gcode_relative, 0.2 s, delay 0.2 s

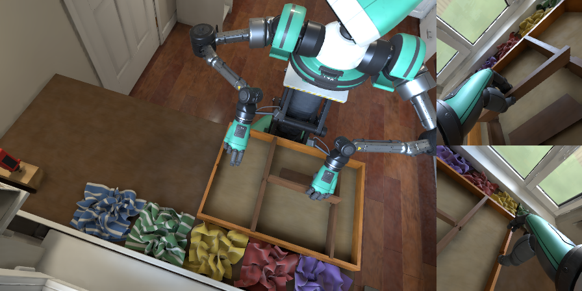R 496 -239 920, 0 0 -100, 100 1 0, 70, tips 15 4 125, 23 89 125, 6 89 125, -10 41 66, -22 39 60. L 507 63 819, 5 -1 -100, -99 13 -5, 3, tips 15 -35 124, 22 -54 125, 5 -53 125, -12 -51 121, -27 -50 109. Base. Camera 943 -235 1764, -47 -8 -88, -30 95 7

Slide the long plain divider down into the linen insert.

T1 G91 G1 X0.0 Y0.0 Z0.0 A0.0 B0.0 C0.0 S70.0
T2 G91 G1 X0.4 Y0.3 Z-0.4 A0.0 B0.0 C0.0 S0.0
